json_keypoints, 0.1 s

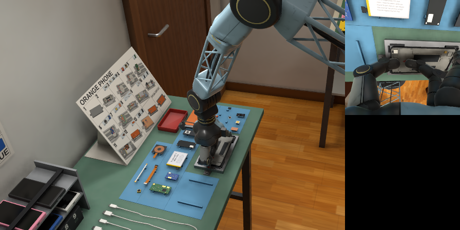R 693 -159 24, 0 -7 -100, -4 -100 7, 11, tips 0 -18 157, 30 124 157, 0 16 160, -30 123 159. Camera 310 882 1034, 36 -73 -59, -93 -36 -12
{"arm": {"points": [692.3, -151.1, 143.8, 693.2, -144.0, 23.0, 692.0, -174.7, 25.1], "thumb": [0.0, -18.0, 156.9], "index": [30.3, 123.6, 157.3], "middle": [0.0, 16.1, 160.3], "ring": [-30.3, 122.6, 158.9]}}

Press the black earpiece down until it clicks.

{"arm": {"points": [692.7, -151.7, 143.1, 693.5, -144.5, 22.3, 692.4, -175.9, 24.5], "thumb": [0.0, -18.2, 157.7], "index": [30.3, 124.3, 156.4], "middle": [0.0, 16.7, 160.3], "ring": [-30.3, 125.1, 156.5]}}
